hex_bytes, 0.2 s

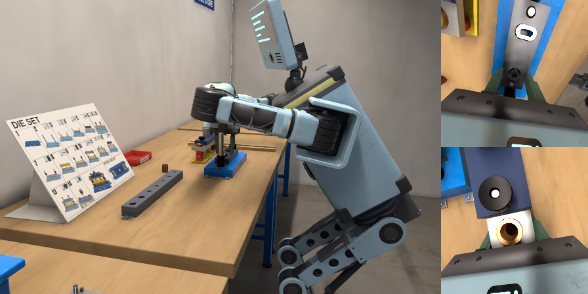R -33 402 1676, -12 88 -46, -97 0 25, 56. L 21 343 1389, 0 100 1, 97 0 -26, 46. Base. Camera 420, 0 23 97, 100 -2 0

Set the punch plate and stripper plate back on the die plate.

80080080080080080094F8087DE6A280080080095B800800800
